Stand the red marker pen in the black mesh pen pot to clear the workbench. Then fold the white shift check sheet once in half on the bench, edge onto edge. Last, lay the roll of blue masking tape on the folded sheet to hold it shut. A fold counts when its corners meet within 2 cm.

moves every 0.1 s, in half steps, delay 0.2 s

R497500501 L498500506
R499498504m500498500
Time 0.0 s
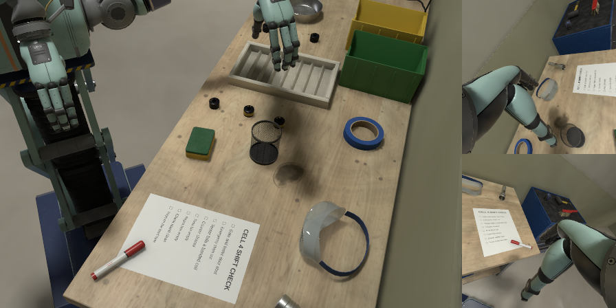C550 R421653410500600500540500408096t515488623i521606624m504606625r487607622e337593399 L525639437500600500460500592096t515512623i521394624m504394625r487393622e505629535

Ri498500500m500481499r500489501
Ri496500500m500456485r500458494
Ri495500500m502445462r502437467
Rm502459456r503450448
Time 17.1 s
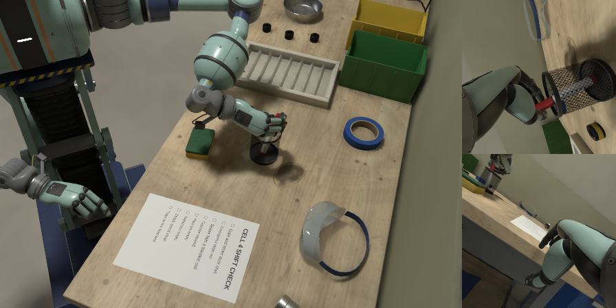C550 R423733392552584484580446475041t515508625i515586626m506543574r490540566e297722414 L536703447571542556438500578017t514469624i521437625m504437626r488442622e514654515

Lt501505500r500490500
Li500498500m500498500
L494490500t501501500i500499500r500496500
L486474491
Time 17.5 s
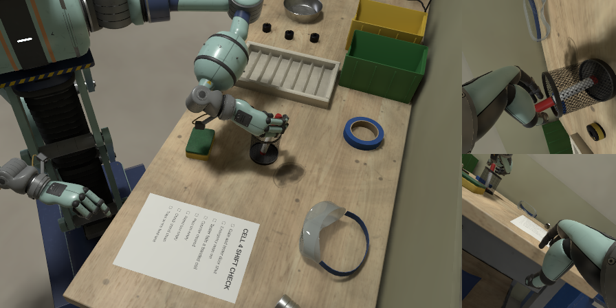C550 R423733392552584484580446475041t515508625i515586626m506543574r490540566e297722414 L536703447571542556438500578030t515475624i521431625m504431625r488431622e514654515

L474456483499502502500t500503500i500498500m500498500r500497500
L465444477498506508500i500498500
L462442474496512513500t500503500i500497500m500497500r500497500
L463448476492518520500t500503500i500496500m500496500r500497500
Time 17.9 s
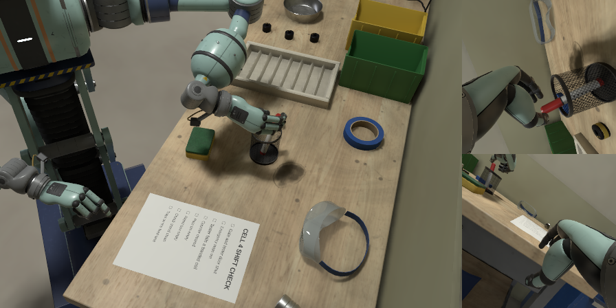C550 R423733392552584484580446475041t515508625i515586626m506543574r490540566e297722414 L532697444571543555439500579033t515477624i521430625m504430625r488429622e514653513

L467458477490522524500i500497500m500497500
L470470474490524526500t500505500i500496500m500495500r500496500
L476484470488524526500t500503500i500498500m500498500r500498500
L482496465487524527500t500505500i500495500m500495500r500495500
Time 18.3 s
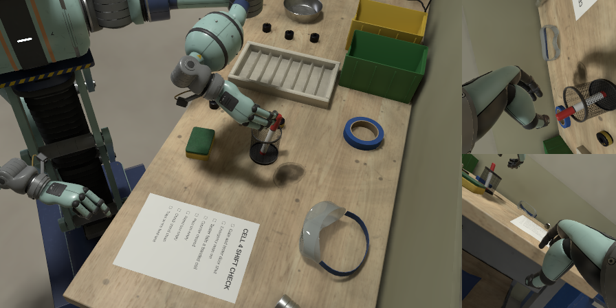C550 R423733393552584484580446475041t515508625i515586626m506543574r490540566e297722414 L525688438570557543451496587040t515480624i521426625m504426625r488425622e514650515

L487510460489524528500t500502500i500498500m500498500r500498500
L492518458488524526500t500505500i500495500m500496500r500495500
L495524456488524526500t500502500i500498500m500499500r500498500
L495526456488524526500t500505500i500495500m500496500r500495500
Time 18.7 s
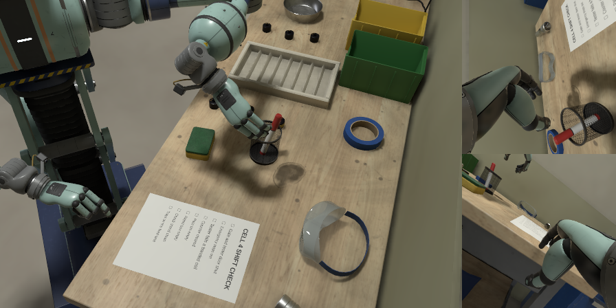C550 R423733392552584484580446475041t515508625i515586626m506543574r490540566e297722414 L521689429564573526468494595048t515485624i521421625m504421625r488421622e513649519

L495528456488524526500t500502500i500499500m500498500r500498500
L495530456489524528500t500505500i500496500m500495500r500496500
L497530457489524528500t500502500i500499500m500498500r500499500
L497530457488524526500t500505500i500495500m500495500r500496500
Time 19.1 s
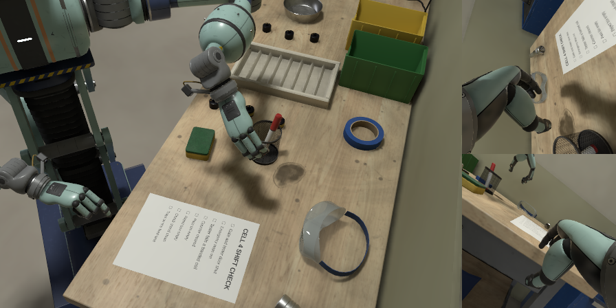C550 R423733392552584484580446475041t515508625i515586626m506543574r490540566e297722414 L519695418552585510485498599056t515489624i521418625m504418625r488417622e513650520

L496532459488526526500t500502500i500498500m500499500r500498500e503498470
L496534459487526527500t500504500i500495500m500496500r500495500
L498534460487524527500t500501500i500499500m500498500r500498500
L497538461490524526500t501505500i500496500m500495500r500495500
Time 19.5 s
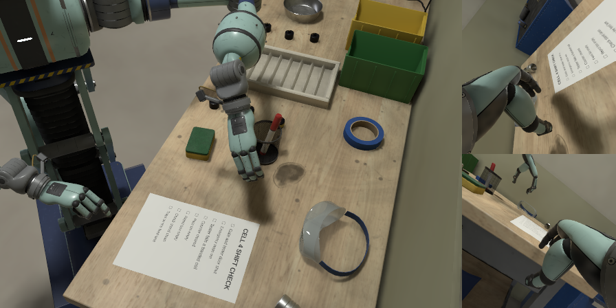C550 R423733392552584484580446475041t515508625i515586626m506543574r490540566e297722414 L518702408534594495504504600064t514493624i521414625m504414625r488413622e513651519

L497538461490524526500t501502500i500499500m500498500r500499500
L499538464488524526500t500505500i500495500m500496500r500496500
L498540466488522526500t500502500i500498500m500499500r500499500
L499536468488520524500t500505500i500495500m500495500r500495500
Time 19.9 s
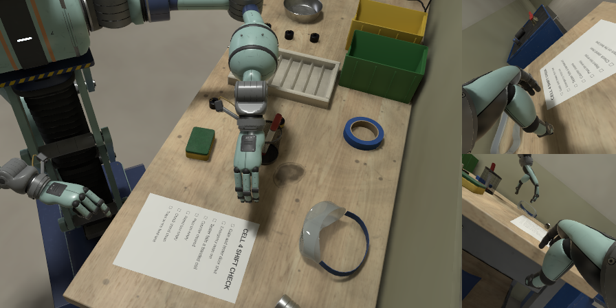C550 R423733392552584484580446475041t515508625i515586626m506543574r490540566e297721414 L516711399513598484519513597071t515496624i521410625m504410625r488409622e514652514

L497528476490516518500t500507500i500493500m500493500r500493500
L495512488t500509500i500491500m500490500r500490500
Lt500507500
Li500497500
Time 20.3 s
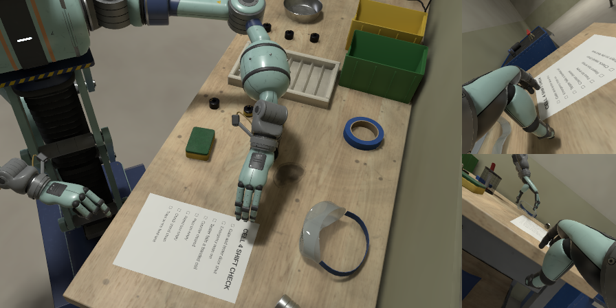C550 R423733392552584484580446475041t515508625i515586626m506543574r490540566e297722414 L516718392496597477529523593086t515503624i521403625m504403626r488403622e514657507

hold
L499498504
hold
Lt514492502i500494498m500497500
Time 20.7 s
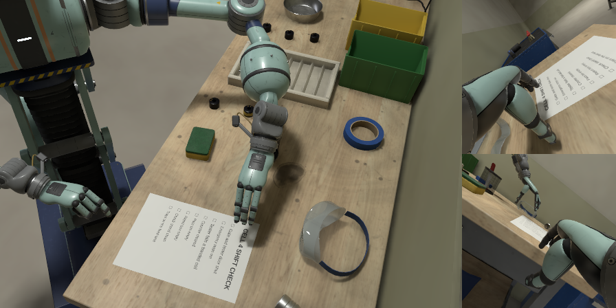C550 R423733393552584484580446475041t515508625i515586626m506543574r490540566e297721414 L516718392496597477529523593096t515509624i521398625m504398625r488397622e514657506

L497498503t544466497i502480491m500485498r499493498
Lt558437481i504466479m500469492r498484495
Lt541417461i505468476m501460483r496468485
Lt503421453i503481484r496466478
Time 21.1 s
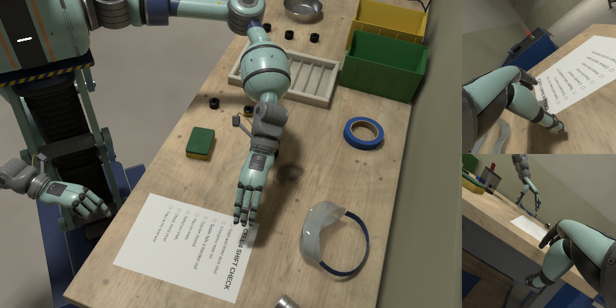C550 R423733392552584484580446475041t515508625i515586626m506543574r490540566e297721414 L516718392496597477529523593089t546490625i522385620m504388625r487393621e514657506

Lt482448469m501485489
Lt481476486i501496495m500491491r499489490
Lt488491496i500500499m500493493
L497500503t494496498
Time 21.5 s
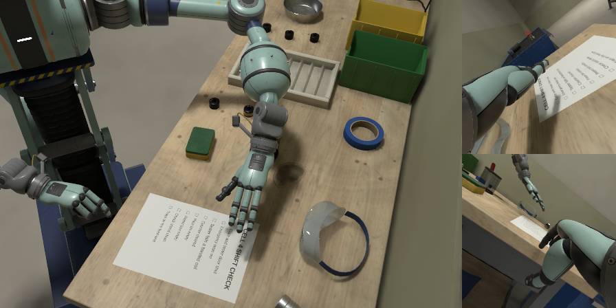C550 R423733392552584484580446475041t515508625i515586626m506543574r490540566e297721414 L516718392496597477529523593031t564402577i526360601m505352608r483357599e514657506

L488510505500488500500i501496495
L477524506500474500500
L475526505500472500500t499500500e501488475
L475522505500476500500i500496495e501488475
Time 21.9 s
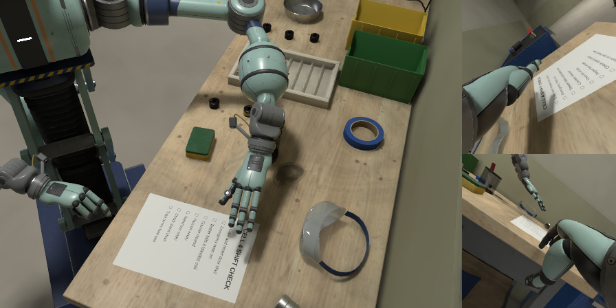C550 R423733392552584484580446475041t515508625i515586626m506543574r490540566e297721414 L514720392497597477524523594027t556396574i526361602m505346602r483355598e514657507

L478518504500476500500e500496473
L477524506502476501500e499510475
Re508492488 L478524504500476500500e499522475
L478528504500474500500i500501500e498534472
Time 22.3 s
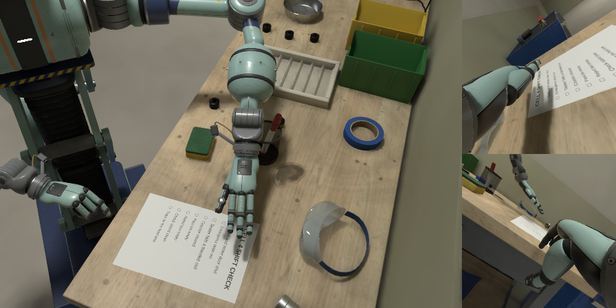C550 R423733392552584484580446475041t515508625i515586626m506543574r490540566e297722414 L510725392501597477506523597028t555396574i526359601m505346602r483355598e514655507

L482536503498478499500i500497496e498540474
L484552504498486499500e496544465
L489560503
L495556503500498500500
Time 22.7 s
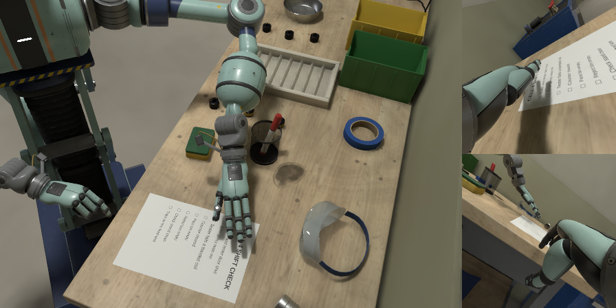C550 R423733393552584484580446475041t515508625i515586626m506543574r490540566e297722414 L507732393505597477490523597028t556396574i526361602m505346602r483355598e514660507

L499538504i500501500
Li501497496
Li501498498
Li501498497
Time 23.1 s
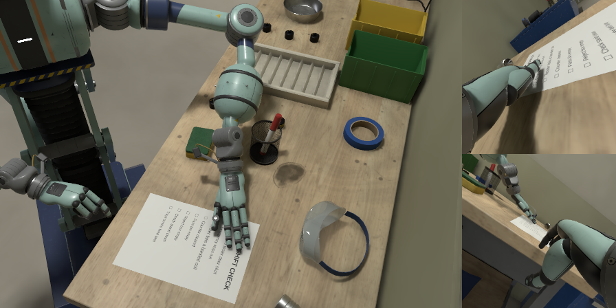C550 R423733392552584484580446475041t515508625i515586626m506543574r490540566e297722414 L506741392505597477489524596029t556396574i526359600m505346602r483355598e513666505

Li501497495
Li501497495
hold
L497502503i501497495
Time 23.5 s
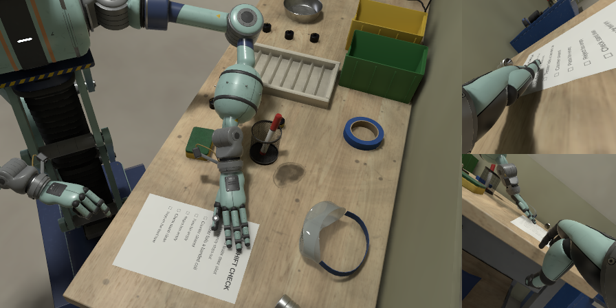C550 R423733392552584484580446475041t515508625i515586626m506543574r490540566e297722414 L506742393505597477489524596029t556396574i527358599m505346602r483355598e513666505

Li500498497
hold
Lm500501501
hold
hold
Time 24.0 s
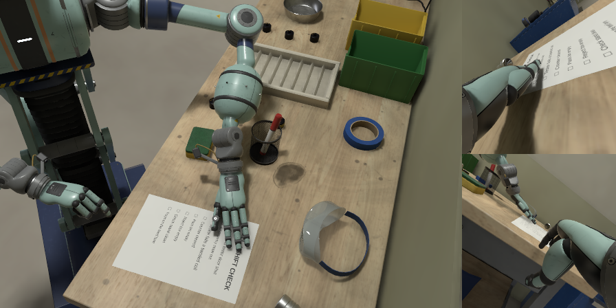C550 R423733392552584484580446475041t515508625i515586626m506543574r490540566e297722414 L506742393505597477489524596030t556396574i527357598m504346601r483355598e513667505

Li500498496m500501501
L499502504i500498496
L499504504i500498495
Li500497495
L497502501m500502502
L492502504i500501501
L478504510i500502503m500503503
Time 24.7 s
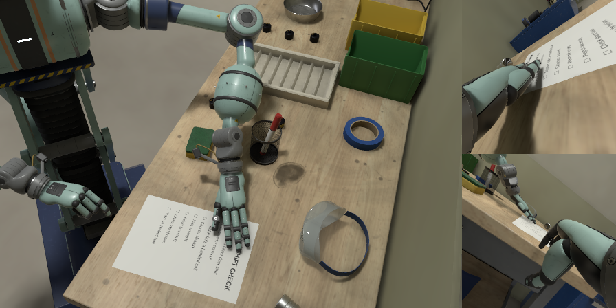C550 R423733393552584484580446475041t515508625i515586626m506543574r490540566e297722414 L506742393506597477489524596031t556396574i527356595m505345600r483355598e513667505

L462504515
L450504520m500503504
L445504523
L442504524m501504505
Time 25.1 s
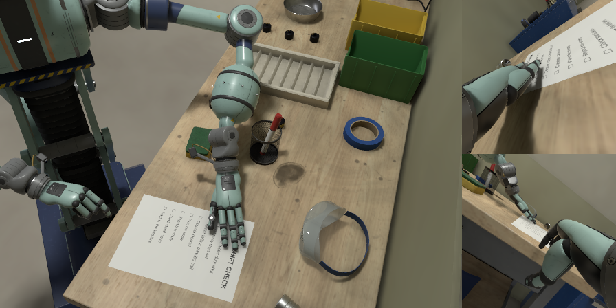C550 R423733392552584484580446475041t515508625i515586626m506543574r490540566e297722414 L502742394506597476488524596030t556396574i527356596m504345600r483355598e513668506

L442504524
L442506524
L444506525m502505506
L449506522
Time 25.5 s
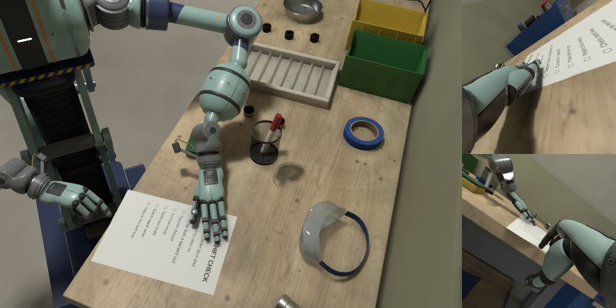C550 R423733393552584484580446475041t515508625i515586626m506543574r490540566e297722414 L491742398506597476488525596030t556396574i527356596m503345600r483355598e512670508

L459504517
L476504511
Lm502506507
hold
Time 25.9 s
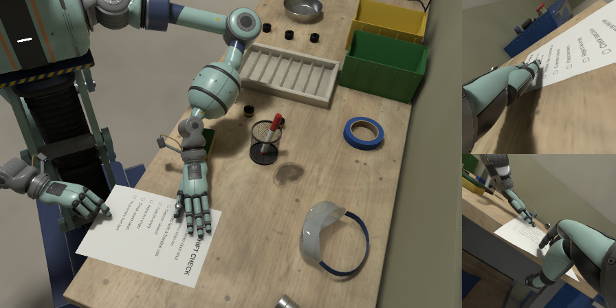C550 R423733393552584484580446475041t515508625i515586626m506543574r490540566e297722414 L482742402506597476488525596030t556396574i527356596m503345600r483355598e512672508

Lm503505506
R502500501i500499500 Lm503505505
R515500492500498500500t500502500i500496500 Lm503504505
R526500485500496500500t500499500i499500500 L497506503m502505505
R531500482500496500500i499500500 Lm502507507
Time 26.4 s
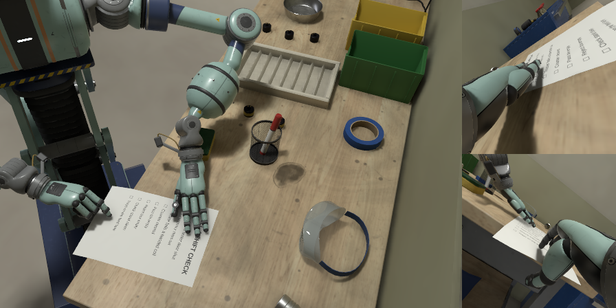C550 R423733392552584484580446475041t515508625i515585626m506543574r490540566e298722414 L481742402506597476488525596030t556396574i527356596m504345601r483355598e512672508

R526498485500496500500t500504500i501495500m500500499r500500499 Lm501507507
R515492492t500501500i501498500m500501500r500501500
R504486499t499503500i500496500m500500501 Lm501507507
R499484504t500503500i500498500m500500501r500500501
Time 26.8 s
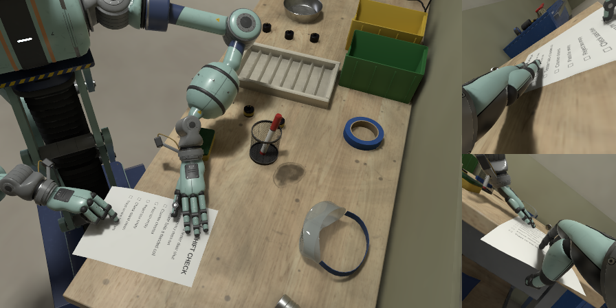C550 R429733389552584485581446477040t515508625i515583626m506543574r490540566e303720409 L481742402506597475488525596030t556396574i527356596m505346601r483355598e512672508

R499484504t500505500i500495500 Lm501507507
R499486502t500503500i500496500 Lm501508508
R499486502t500505500i500495500 Lm500508508
R499488502i500495500
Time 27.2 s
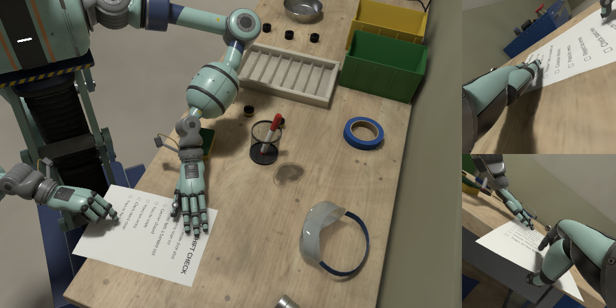C550 R430730388552584485581446477033t515513625i515578626m506544575r490540566e304719408 L481742402506597475488525596030t556396574i527356596m505346601r483355598e512672508

R501488504t500506500i500494500 Lm500508509
R501490504i500495500 L498506506m500508509
R501490504t500505500i500495500
R499490502t500505500i500496500
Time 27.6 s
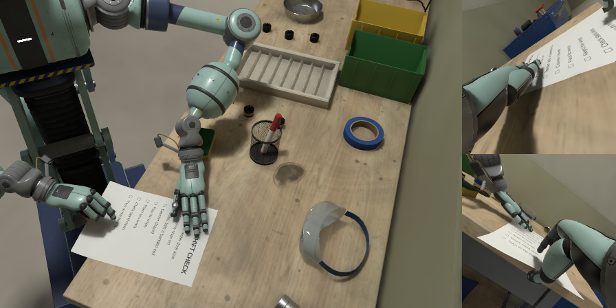C550 R430728388552584485581446477025t515518625i515572626m506544575r490540567e304718407 L481742402506597475488525596030t556396574i527356596m505347601r483355598e512672508

R499488502t500505500i500494500
R499488502t500506500
R501490503t500506500i500494500 L498506506
R501490503t500506500
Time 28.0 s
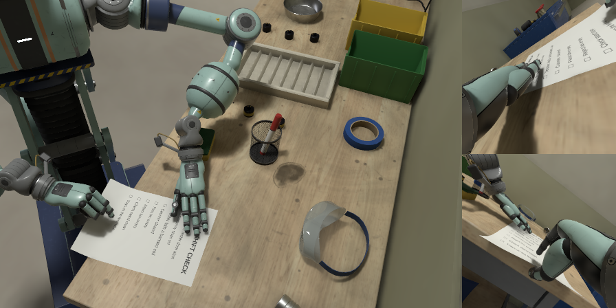C550 R430725388552584486581446477015t515524625i515566626m506544575r490540567e304718405 L481742402506597475489525596030t556396574i527356596m504347602r483355598e512672509

R503488503t500506500i500496500
R502488501t500506500 L499506504
R502488501t500505499i501494499m500500499r500500499 Lm500507508
R501488503t499501500i500498500
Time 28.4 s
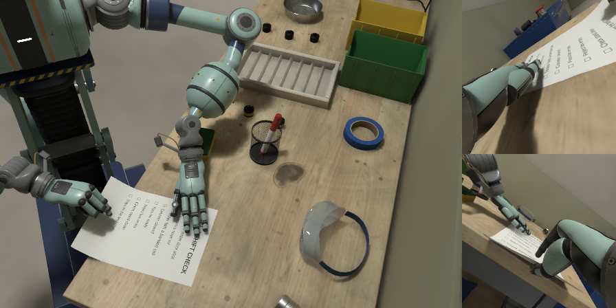C550 R430723388552584485581446477006t515531625i516561626m506544575r490540567e305717405 L481742402506597475489525596030t556396574i527357596m504347602r483355598e512672509

R503488503t499503500i500496500 Lm500507507
R503488503t499504500i500496500 L499506504m500506506
R506486500499500502500t500506500i501494500
R515474498502500507500t501506500i501494499m500500501 Lm500507507
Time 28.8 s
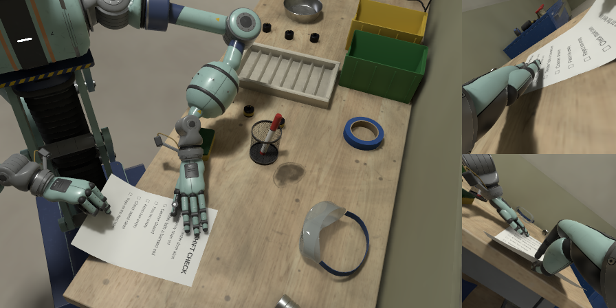C550 R430721388552584486581446477001t515534625i516557626m506544574r490540566e306717404 L481742402506597475489526596030t556396574i527356596m504347603r483355598e512672509

R527462494504500514500t501505500i501495499
R547450491506500523500t500507499i501494498
R561450485508500530500t500507499e602420427
R572458483508500530500t500506499i500497499e608402429 Lm501506506
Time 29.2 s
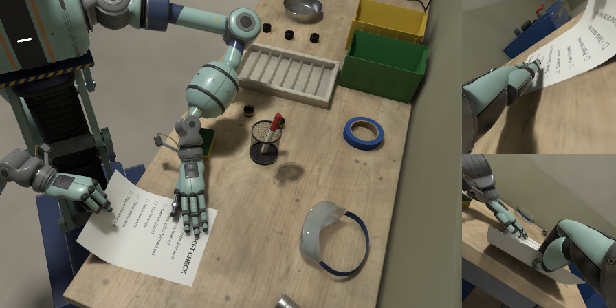C550 R434716387548587487583450476000t515539625i517553626m506544574r490540566e312713399 L481742402506597475489525596029t556396574i527357596m504347602r483355598e512672509

R577472480506500527500t501508497i501491497m500500499e605402445
R579488482506500523500t502514495i503485495m500500497r500500497e601426473 Lm500506506
R579498482504500516500t502517493i503482493e592436487
R581510483503500511500m500500497r500500497e584434493
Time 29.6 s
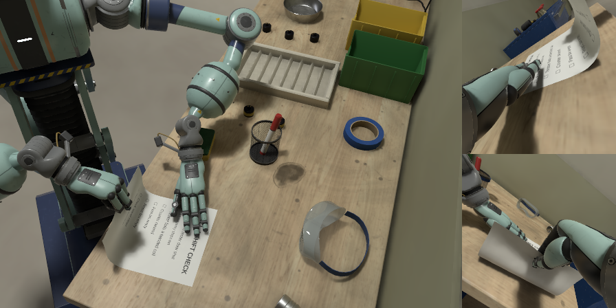C550 R447708383529595492592469474000t514541625i516554626m506544575r490540566e333696385 L481742402506597475489525596030t556396574i527357596m505347602r483355598e512672509

R575514481503500509500m500500497r500500497e578434497
R562514483502500507500m500500497e568444504 L499504504
R543510488501500504500m500500497r500500497e552460508
R520504496499500502500m500500497r500501497e529480507
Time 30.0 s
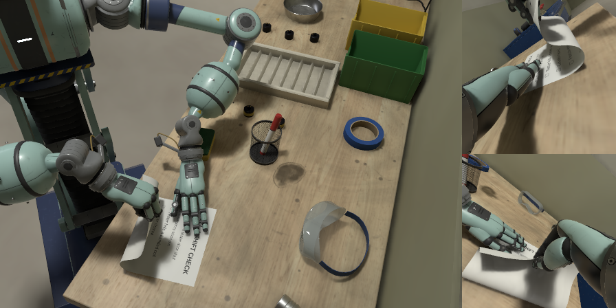C550 R464710379519598495594480473000t514540625i517552626m506544571r490540562e350682383 L481742402506597475489525596030t556396574i527357596m504347602r483355598e512672509

Rm500500497
Rm500500497r500501498
Rm500500497r500501498 Lm499505506
hold
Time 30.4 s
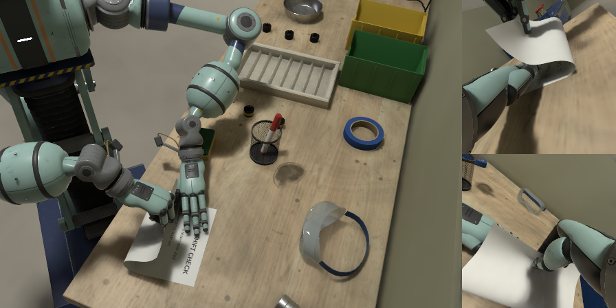C550 R470711377517598495595483473000t514540625i517552626m506544567r490541558e356676383 L481742402506597475489525596029t556396574i527357596m505347602r483355598e512671509

Rm500501498r500501499
Rr500501499
Lm500505505
Lm500504504
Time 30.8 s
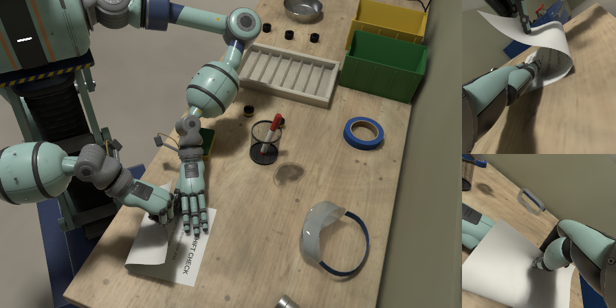C550 R470711377517598495595482473000t514540625i517552626m506544564r490542556e356676383 L481742402506597475489525596030t556396574i527357596m504347603r483355598e512671509

L499506504
Lm500505505
hold
hold
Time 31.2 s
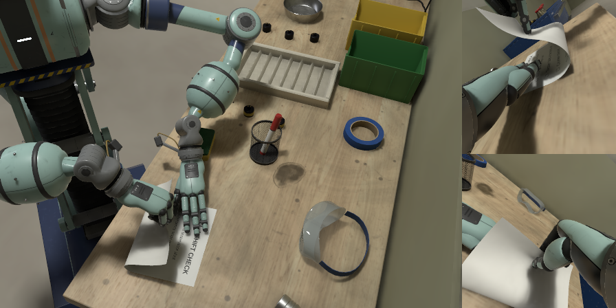C550 R470711377517598495595482473000t515540625i517552626m506545563r490543556e356676383 L481742402506597475489525596030t556396574i527357596m504347602r483355598e512671509

hold
hold
hold
hold
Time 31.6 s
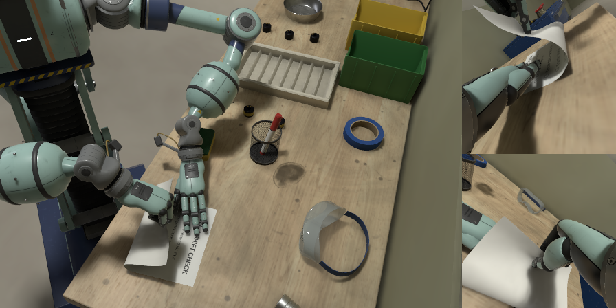C550 R470711377517598495595482473000t515540625i517552626m506545563r490543556e356676383 L481742402506597476489525596030t556396574i527357596m504347602r483355598e512671509

hold
hold
hold
hold
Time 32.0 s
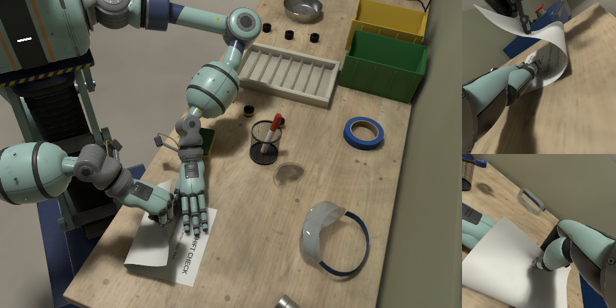C550 R470711377517598495595482473000t515540625i517552626m506545563r490543556e356676383 L481742402506597476489525596030t556396574i527357596m504347602r483355598e512671509

hold
hold
hold
hold
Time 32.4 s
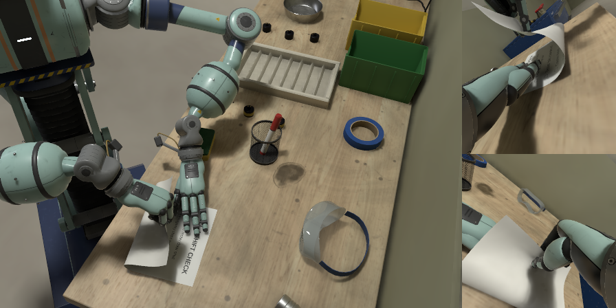C550 R470711377517598495595482473000t516540625i517552626m506545563r490543556e356676383 L481742402506597476489525596030t556396574i527357596m504347602r483355598e512671509

hold
hold
hold
hold
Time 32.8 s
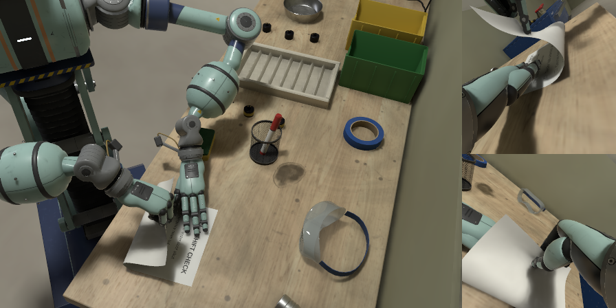C550 R470711377517598495595482473000t516540625i517552626m506545563r490543556e356676383 L481742402506597476489525596030t556396574i527357596m504347602r483355598e512671509

hold
hold
hold
hold
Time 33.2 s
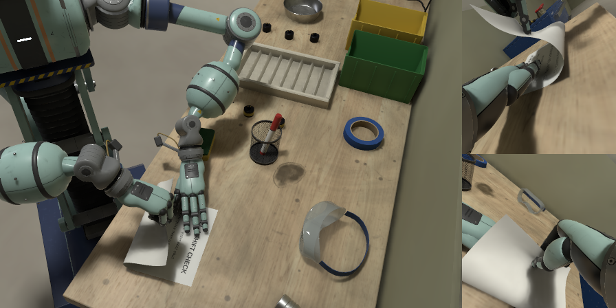C550 R470711377517598495595482473000t516540625i517552626m506545563r490543556e356676383 L481742402506597476489525596030t556396574i527357596m504347602r483355598e512671509

hold
hold
hold
hold
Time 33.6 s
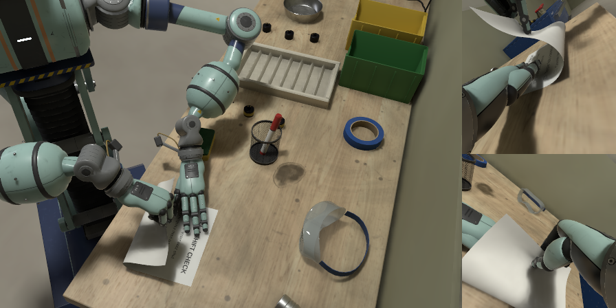C550 R470711377517598495595482473000t516540625i517552626m506545563r490543556e356676383 L481742402506597476489525596030t556396574i527357596m504347602r483355598e512671509

hold
Lm500505506
hold
hold
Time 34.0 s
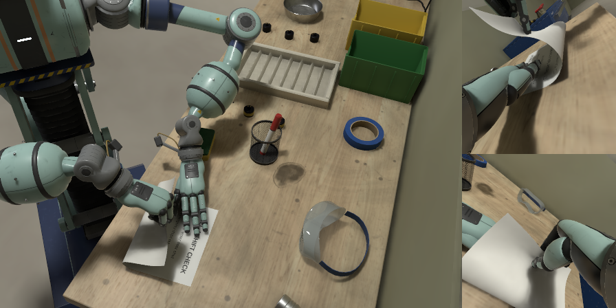C550 R470711377517598495595482473000t516540625i517552626m506545563r490543556e356676383 L481742402506597476489525596030t556396574i527357596m504347602r483355598e512671509

Lm500505505
Lm500504504
Lm500504505
hold
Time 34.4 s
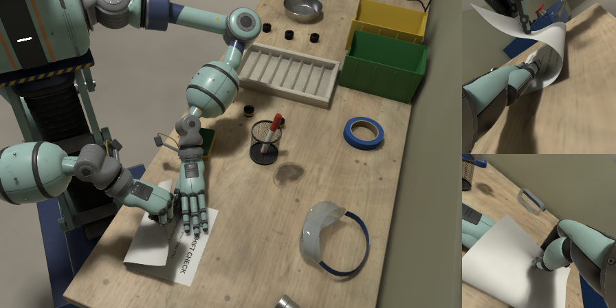C550 R470711377517598495595482473000t515540625i517552626m506545563r490543556e356676383 L481742402506597475489525596030t556396574i527357596m504347602r483355598e512671509

Lm500504505
Lm500508508
Lm500509508
Lm500508507
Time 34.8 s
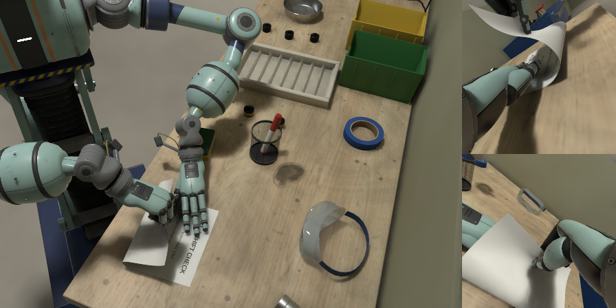C550 R470711377517598495595482473000t515540625i517552626m506545563r490543556e356676383 L481742402506597475489525596030t556396574i527357596m504346602r483355598e512671509

Lm500504504
hold
hold
hold
